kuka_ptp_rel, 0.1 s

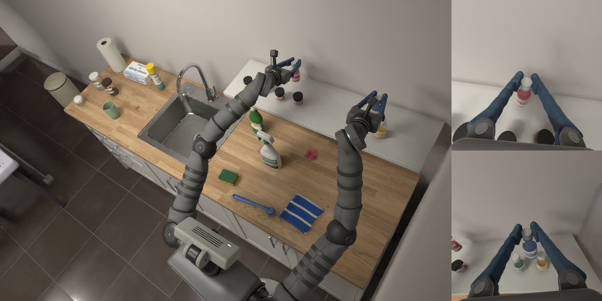R joints 103 9 -29 56 56 -91 41, 801 -162 1527, 95 14 -27, 14 -99 0, 18. L joints 124 15 -108 36 -112 59 18, 871 241 1445, 92 9 -38, 10 -100 0, 16. Camera 1 -478 2527, 28 51 -81, 65 -73 -23

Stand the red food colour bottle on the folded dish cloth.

R: PTP_REL {A1 -1.50, A2 0.30, A3 0.99, A4 5.50, A5 2.86, A6 -4.04, A7 2.72}
R: GRIP(10.2)
L: PTP_REL {A1 0.37, A2 -1.22, A3 0.03, A4 -2.19, A5 0.19, A6 0.65, A7 -1.48}
L: GRIP(10.9)
